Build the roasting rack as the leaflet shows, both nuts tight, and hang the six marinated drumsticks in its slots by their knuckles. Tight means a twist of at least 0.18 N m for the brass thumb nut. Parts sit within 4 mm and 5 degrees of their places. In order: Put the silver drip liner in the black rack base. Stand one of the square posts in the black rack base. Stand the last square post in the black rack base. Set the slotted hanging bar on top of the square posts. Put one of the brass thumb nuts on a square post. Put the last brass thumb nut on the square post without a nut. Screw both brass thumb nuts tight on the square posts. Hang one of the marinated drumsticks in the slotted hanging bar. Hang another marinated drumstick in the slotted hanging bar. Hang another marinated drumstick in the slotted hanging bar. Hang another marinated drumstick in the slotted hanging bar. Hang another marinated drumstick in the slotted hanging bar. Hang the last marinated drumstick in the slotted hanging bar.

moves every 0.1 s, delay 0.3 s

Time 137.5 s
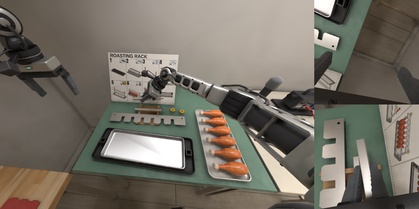C547 R475604356435576505488484598014e563559303 L408566324500600500400500493110e378527260 E496546

R480488473530467500500
R480489473531468500500
R479490473531468500500
R479492472531468499500
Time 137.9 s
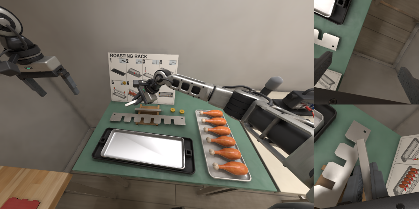C547 R465598343432573506442441557014e565559303 L408566324500600500400500493110e378527260 E496546

R478494471532469499500
R478495471532469499500
R478496471532469499500
R477499470532470499500
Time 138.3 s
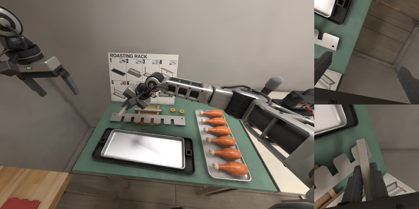C547 R456595331429570508429430492014e564558304 L408566324500600500400500493110e378527261 E496546

R476501469533471499500
R476501469533471498500
R477502469533471498500
R477504469533472498500
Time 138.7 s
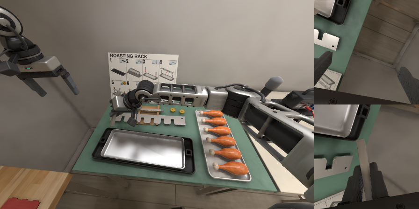C547 R447595319427567509443447437014e559556305 L408566324500600500400500493110e378527260 E496546

R479508471530474498500
R486516480521482499500
R493521490511491500500
R498515496504497500500
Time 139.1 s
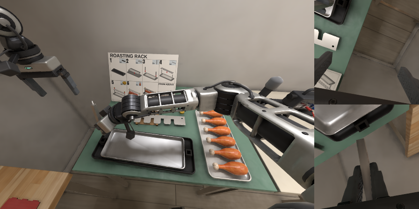C547 R437597305425565510478490403014e550553306 L408566324500600500400500493110e378527261 E496546

hold
hold
hold
R500502502
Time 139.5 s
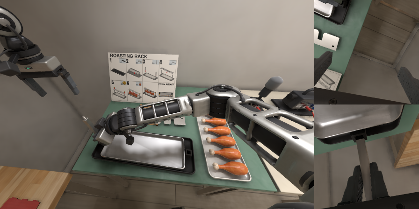C547 R435603303424564511486500401014e548556305 L408566324500600500400500493110e378527261 E496546

R499504502
R499505501
R500505500
hold
R500501500500500499500
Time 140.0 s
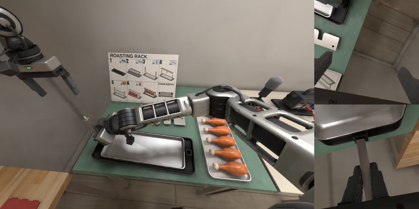C547 R435604303424564511486500401014e547557304 L408566324500600500400500493110e378527260 E496546

hold
hold
R501506500
R501513500
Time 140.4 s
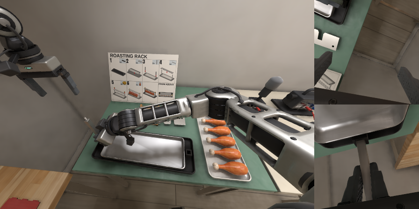C547 R435605303424565511486500401014e547557304 L408566324500600500400500493110e378527260 E496546

R501517500
R500515500
R500509500
hold
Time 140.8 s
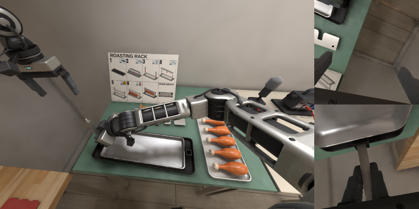C547 R435609303424564511486500401014e547560303 L408566324500600500400500493110e378527260 E496546

hold
R501500500500500500527
hold
hold
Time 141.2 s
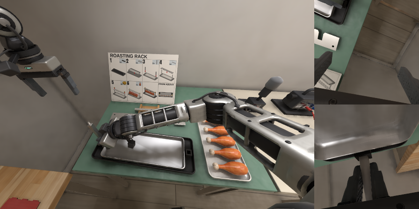C547 R435612303424565511486500401014e546561303 L408566324500600500400500493110e378527260 E496546

hold
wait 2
R506494499
R518484498
R527478500495505501488
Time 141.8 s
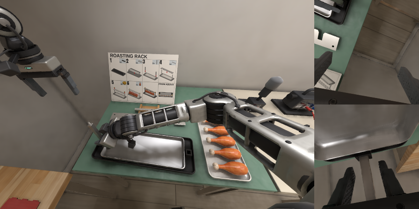C547 R435612303424565511486500401041e547561303 L408566324500600500400500493110e378527261 E496546

R530479505485512502500
R526484512476519502500
R519491519468526502500
R515496522464530503500
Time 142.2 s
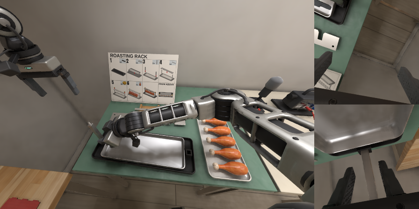C547 R445604304424564511477489403029e558558304 L408566324500600500400500493110e378527261 E496546

R514498523463531504500
R514498523463532503500
R514498524464532502500
R515500524465532502500
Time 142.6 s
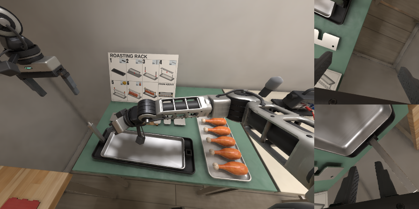C547 R453601313426566509443445439029e566562302 L408566324500600500400500493110e378527260 E496546

R516502526465532503500
R516503527465532503500
R516505528464532502500
R517506529465533502500
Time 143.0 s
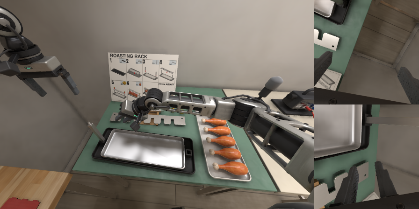C547 R459601322427568508431427499029e569566299 L408566324500600500400500493110e378527261 E496546

R518508530465533502500
R520510531465533501500
R520512533466534501500
R518512532469532501500
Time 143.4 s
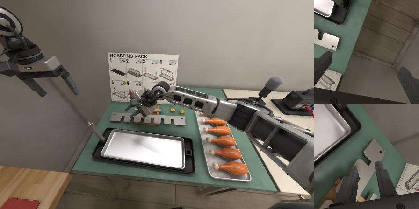C547 R466603335429570506451444567029e569568298 L408566324500600500400500493110e378527261 E496546

R516511528472527501500
R512507519481519500500
R505503508492509500500
R501500502
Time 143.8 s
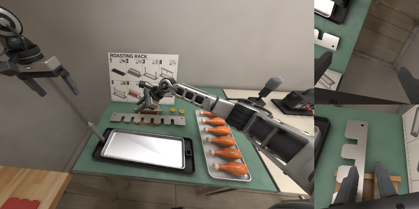C547 R475609350430571504499493600029e567568299 L408566324500600500400500493110e378527261 E496546

hold
hold
R500514500
R500528501
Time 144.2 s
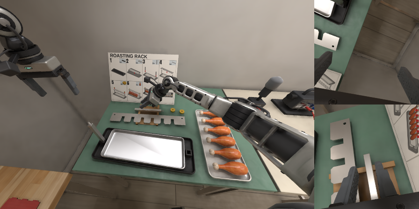C547 R477610352430572505507500600029e566568299 L408566324500600500400500493110e378527261 E496546

R500530500
R500524500
R500514500
hold
